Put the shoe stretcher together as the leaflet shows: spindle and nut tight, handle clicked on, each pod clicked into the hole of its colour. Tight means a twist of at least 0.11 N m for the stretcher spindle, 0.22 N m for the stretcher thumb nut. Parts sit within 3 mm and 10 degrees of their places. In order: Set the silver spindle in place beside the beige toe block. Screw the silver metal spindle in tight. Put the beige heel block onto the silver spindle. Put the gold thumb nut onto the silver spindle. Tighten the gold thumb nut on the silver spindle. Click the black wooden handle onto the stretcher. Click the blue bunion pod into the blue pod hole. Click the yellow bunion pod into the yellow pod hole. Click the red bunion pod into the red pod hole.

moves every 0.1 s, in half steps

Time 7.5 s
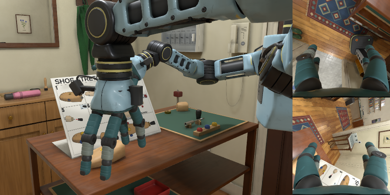C512 R474529440427537443454411501112t519434631i519566631m481566631r481434631e563534520 L486550355501600500540499592112t519566631i519434631m481434631r481566631e547488314

R513310592460496618500e587480600
R556294599491482636500e595458600
R607306589525468645500e603444593
R656352564556456640500e614444585
R686422541582446626500e619442572
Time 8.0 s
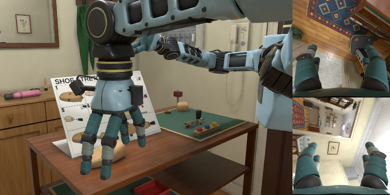C512 R492490458436472428543410496112t519434631i519566631m481566631r481434631e581526539 L486550355501600500540499592112t519566631i519434631m481434631r481566631e547488314

R699502529604438606500e627444561
R697582533621436578500e630444550
R684644554633440550500e633450538
R668682583641450523500e634460527
R650696619641464500500
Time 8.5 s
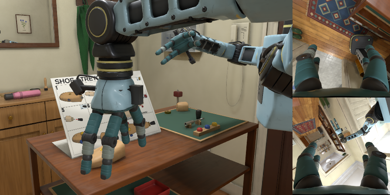C512 R532511467476527407584458466112t519434631i519566631m481566631r481434631e606516548 L487550355501600500540499592112t519566631i519434631m481434631r481566631e547488314

R634690649642478484500
R622666671634492472500
R612634678624506467500
R602600674613516467500
R593568658598522470500
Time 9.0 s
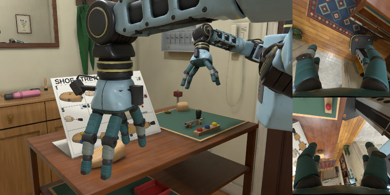C512 R557541501489591460578483440112t519434631i519566631m481566631r481434631e626513548 L487550355501600500540499592112t519566631i519434631m481434631r481566631e546488314

R579540635584524472500
R565522609567524478500
R549512580550520483500
R533506555534514489500
hold
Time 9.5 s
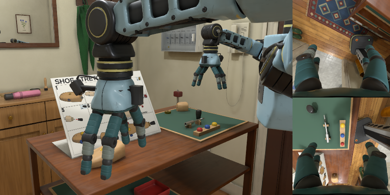C512 R569545520498600497567499426112t519434631i519566631m481566631r481434631e635514546 L487550355501600500540499592112t519566631i519434631m481434631r481566631e546488314

R504502513510502496500
hold
hold
hold
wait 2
R493502498
